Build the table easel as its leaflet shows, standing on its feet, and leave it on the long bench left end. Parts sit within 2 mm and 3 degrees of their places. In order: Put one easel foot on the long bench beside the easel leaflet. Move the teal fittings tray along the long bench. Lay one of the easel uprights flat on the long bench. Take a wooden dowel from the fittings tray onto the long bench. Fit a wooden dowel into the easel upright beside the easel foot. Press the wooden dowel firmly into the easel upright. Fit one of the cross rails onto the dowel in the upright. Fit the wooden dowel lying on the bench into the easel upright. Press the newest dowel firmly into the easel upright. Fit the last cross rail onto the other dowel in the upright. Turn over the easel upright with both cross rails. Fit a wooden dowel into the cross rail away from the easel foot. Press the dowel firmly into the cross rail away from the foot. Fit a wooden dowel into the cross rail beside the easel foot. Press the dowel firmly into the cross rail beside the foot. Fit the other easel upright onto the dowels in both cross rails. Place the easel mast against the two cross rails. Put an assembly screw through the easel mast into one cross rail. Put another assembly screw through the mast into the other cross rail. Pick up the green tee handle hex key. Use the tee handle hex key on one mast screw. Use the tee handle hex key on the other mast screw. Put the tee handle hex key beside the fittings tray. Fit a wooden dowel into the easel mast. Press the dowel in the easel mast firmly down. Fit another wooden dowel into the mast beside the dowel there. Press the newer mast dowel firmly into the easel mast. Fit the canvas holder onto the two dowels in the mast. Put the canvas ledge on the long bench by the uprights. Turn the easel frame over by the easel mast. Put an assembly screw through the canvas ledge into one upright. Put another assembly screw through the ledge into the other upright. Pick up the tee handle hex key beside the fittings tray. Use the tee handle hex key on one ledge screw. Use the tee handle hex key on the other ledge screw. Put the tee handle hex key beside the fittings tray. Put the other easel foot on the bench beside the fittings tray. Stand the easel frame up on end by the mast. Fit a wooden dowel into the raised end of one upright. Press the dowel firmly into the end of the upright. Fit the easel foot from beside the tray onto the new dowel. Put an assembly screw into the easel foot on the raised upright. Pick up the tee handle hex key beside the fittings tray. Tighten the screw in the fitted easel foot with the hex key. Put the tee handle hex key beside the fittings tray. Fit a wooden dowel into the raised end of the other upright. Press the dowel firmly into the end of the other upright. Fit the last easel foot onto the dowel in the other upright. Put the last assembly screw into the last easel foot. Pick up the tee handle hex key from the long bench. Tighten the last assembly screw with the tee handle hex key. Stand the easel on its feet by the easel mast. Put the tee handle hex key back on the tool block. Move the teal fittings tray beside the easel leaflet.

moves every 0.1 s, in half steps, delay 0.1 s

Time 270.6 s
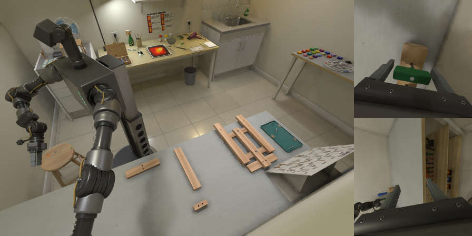C546 R294707359510557419460577549069e236660458 L434719245499600502537502407095e427634304

L500504500
hold
hold
hold
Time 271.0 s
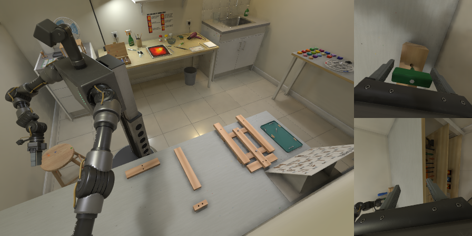C546 R294707359510557419460577549069e236660458 L434720245499600502537502407095e427634304

L500498500500502500460
L500498500500500500460
L500500500500500500460
hold
L500500500500500500460
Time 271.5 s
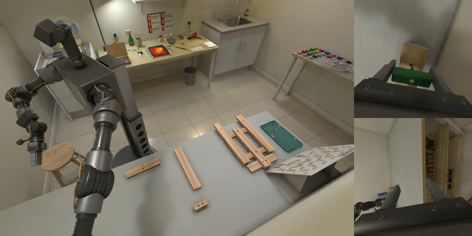C546 R294707359510557419460577549069e236660458 L434720245499600502537502407079e426634304

L500500500500500500490
L500494500500500500490
L500486500500500500490
L500468500
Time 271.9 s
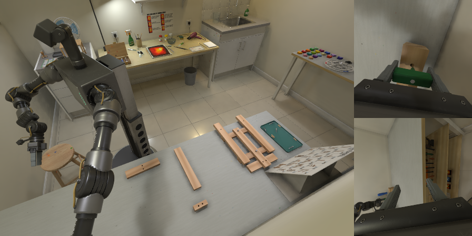C546 R294707359510557419460577549069e236660458 L434719245499600502537503407075e427633304

L500448500
L500432500
L500424500
L494430511500504500500
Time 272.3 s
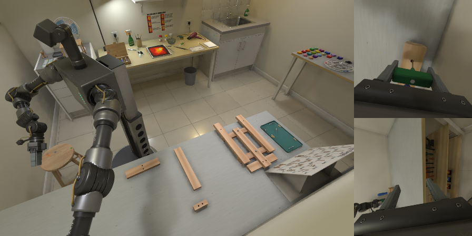C546 R294707359510557419460577549069e236660458 L434709244499600502537502407075e428625304

L479444527500512500500e571436515
L459462550500524500500
L443482569500534500500
L429492581500540500500
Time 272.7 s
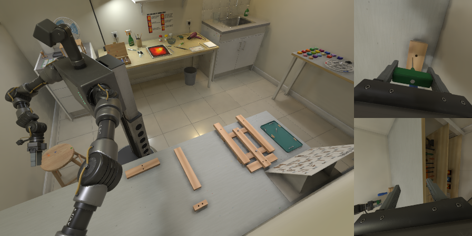C546 R294707358510557419460577549069e236660458 L430699249499600502529502404075e440616307

L419498591502544500500
L414500594502546500500
L414502596502546500500e515492507
L413500598502548500500e498478502
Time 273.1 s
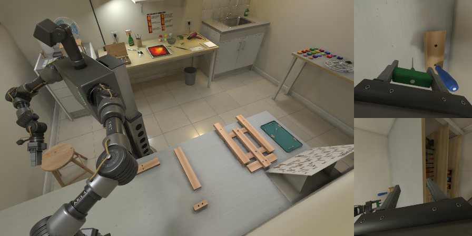C546 R294707359510557419460577549069e236660458 L415698266501600501501501400075e451615311

L415500599502548500500e483482495
L415500599504546501500e473486491
L417500599504546501500e466490488
L418500597502548500500e454486486
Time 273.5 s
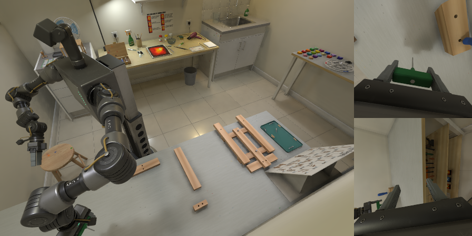C546 R294706359510557419460577549069e237660458 L398698285501600501469501405075e449612310

L416500597502548500500e438484483
L413502598502548500500e422484482
L411502600502546498500e412486480
L413502602502548498500e397486484
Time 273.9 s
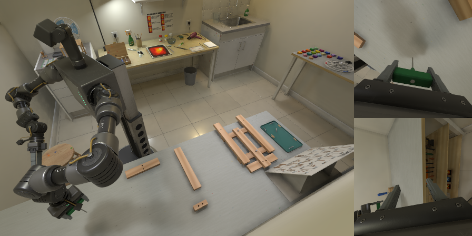C546 R295707359510557419460577549069e236660458 L380698306501600500437501422075e433608306

L415504601504548499500e390486489
L418504597502546500500e389486494
L420502593502544500500
L426502582502540500500
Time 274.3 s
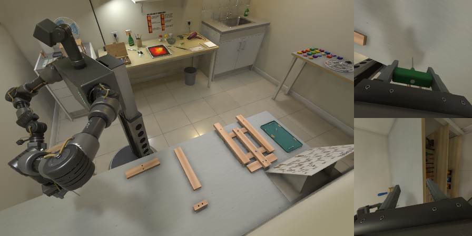C546 R294707359510557419460577549069e237660458 L365699322502600500418502443075e417606305

L446502562502530500500
L466502541502520500500
L487500518
hold
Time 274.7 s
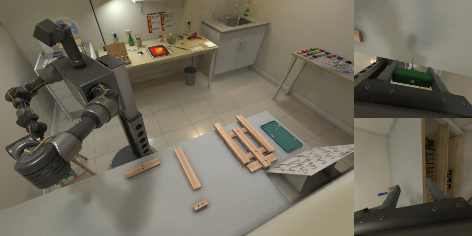C546 R294707359510557419460577549069e236660458 L353699336502600501407502463075e399605306

hold
hold
hold
B500500495
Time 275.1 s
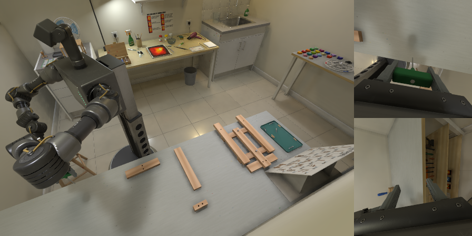C546 R295707359510557419460577549069e236660458 L353699336502600501407502463075e399605306

B500500482
L500498502 B500500466
R497500504 B500500452
R495500505 L495498503 B500500441
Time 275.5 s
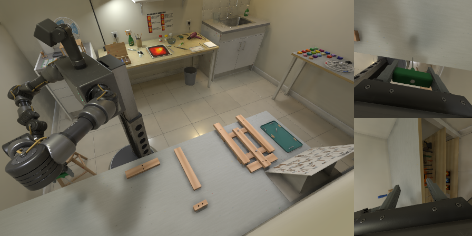C546 R288707364504557418463577552069e237660471 L345699338502600501405502470075e385605305

L495498503 B500500433
B500500431
B500500431
B500500436
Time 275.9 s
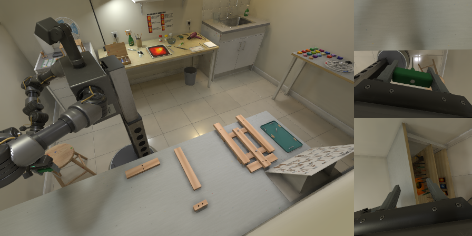C546 R273707383490557419473577558069e241660493 L324699346502600500401502487075e361605306

B500500444
B500500456
L502500498 B500500471
B500500487
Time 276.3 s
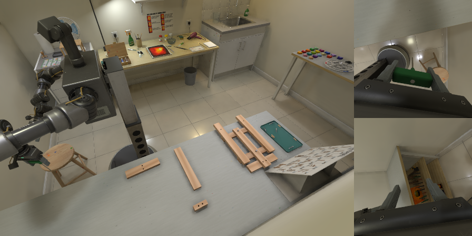C546 R262707403475557422484577561069e251660519 L305699358502600500400502505075e333605312

R503500494 L505500495 B498500497
B493500501
B487500501
B481500501
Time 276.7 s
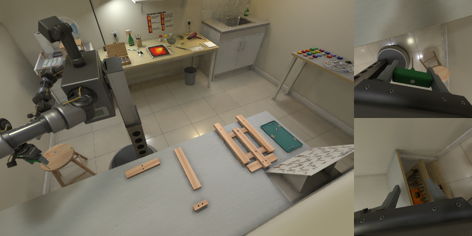C546 R262707404475557422485577562069e253660519 L306699359502600500400502507075e334605312

R503496505 B476500500
B471500500
B465500500
B460500500
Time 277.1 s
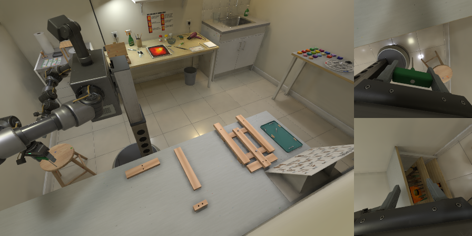C546 R273707409475557422485577562069e266660524 L317699363502600500400502507075e348605318

B455500500
L502498502 B450500500
B447500501
B443500501
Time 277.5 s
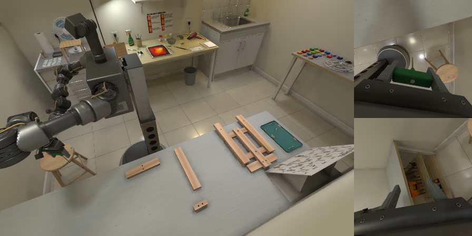C546 R293707417474557422485577562069e286660532 L336699371502600500400502507075e367605325

B439500500
B437500500
B433500500
B432500500
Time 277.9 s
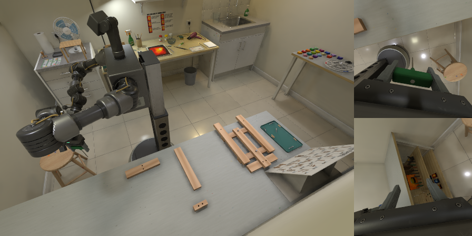C546 R318707426475557422485577562069e312660542 L361699381502600500400502507075e393605336

B429500500
B428500500
B427500500
B426500501
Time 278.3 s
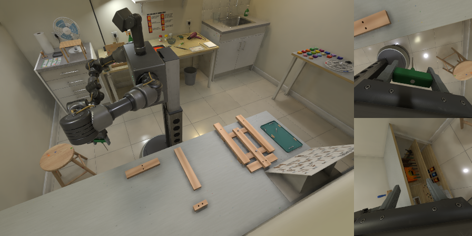C546 R343707436475557422485577562069e333660551 L387699391502600500400502507075e415605344

B427500501
B427500500
B429500500
B430500500
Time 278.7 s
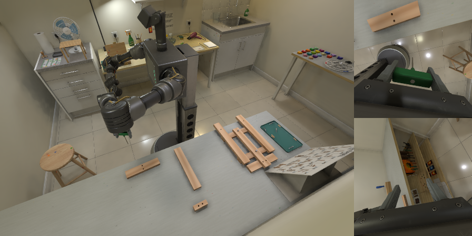C546 R374706448475557422485577562069e363660563 L417699403502600500400502506075e445605356

B432500500
B435500500
B437500500
B440500500
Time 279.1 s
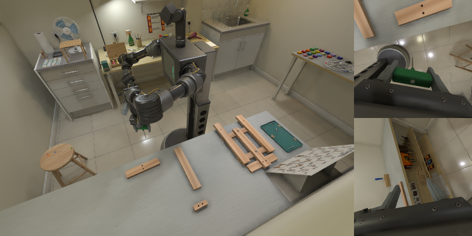C546 R401706459475557422485577562069e391660574 L445699414502600500400502506075e473605367

B443500501
B448500501
B451500500
B456500500
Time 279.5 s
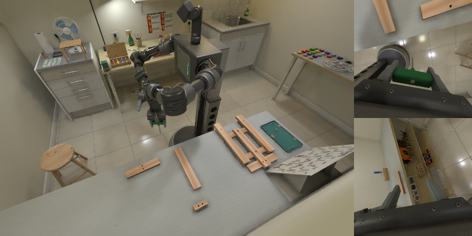C546 R427706470475557422484577562069e419660585 L471699424502600500400502506075e502605378

B461500500
B466500500
B471500500
B477500500
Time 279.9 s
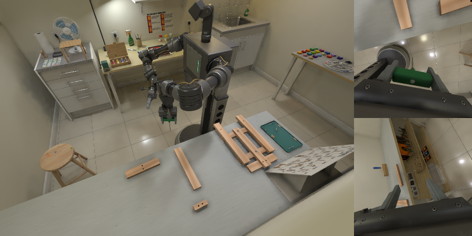C546 R443706476475557422484577562069e434660591 L486699430502600500400502506075e516605384

B483500500
B489500500
B494500500
B498500502
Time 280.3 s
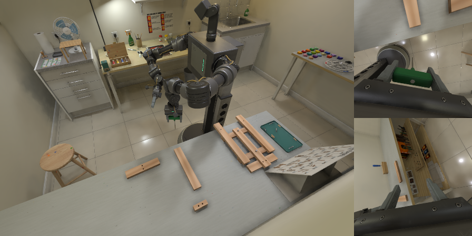C546 R449706478475557422484577562069e438660592 L493699432502600500400502506075e521605386

B500500508
B501500516
B501500525
L502500498 B500500532
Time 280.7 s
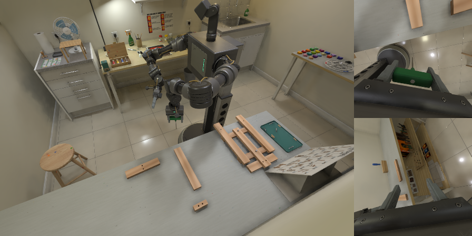C546 R450707474477557421483577561069e436660587 L496699430502600500400502503075e527605384

R503500496 B500500540
B500500547
L502498498 B500500553
B500500559
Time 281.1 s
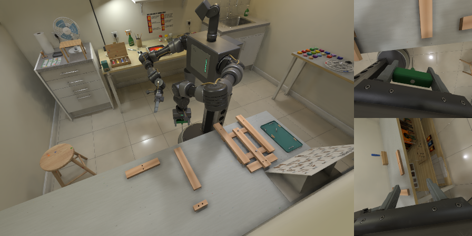C546 R457707462486557419476577559069e431660574 L507699423502600500400502492075e541605381

B500500564
L502500500 B500500569
B500500572
B500500575
